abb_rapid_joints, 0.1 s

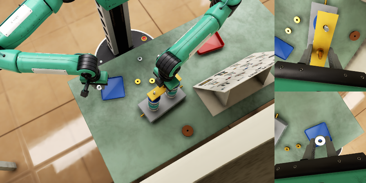R joints 75 73 -83 130 -98 87 -89, 426 -332 207, 0 0 -100, -57 -82 0, 26. L joints 83 6 -87 81 -97 91 -9, 589 -80 226, 0 0 -100, 99 11 0, 40. Torso joints 654. Base. Camera 875 -342 1155, -33 15 -93, 51 86 -5
T_ROB_R: MoveAbsJ [74.8,73.2,-83.1,129.6,-98.4,86.6,-88.7], vmax, fine, tool0;
T_ROB_R: g_MoveTo 26.0;
T_ROB_L: MoveAbsJ [83.3,6.3,-86.5,81.3,-97.3,91.3,-8.9], vmax, fine, tool0;
T_ROB_L: g_MoveTo 39.7;
Set_torso [653.5];
Set_base [0.0,0.0,0.0];

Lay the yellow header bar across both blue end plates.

T_ROB_R: g_MoveTo 0.5;
T_ROB_L: MoveAbsJ [83.2,6.3,-86.6,81.3,-97.3,91.3,-9.0], vmax, fine, tool0;
T_ROB_L: g_MoveTo 55.7;
Set_base [-0.1,0.0,0.0];
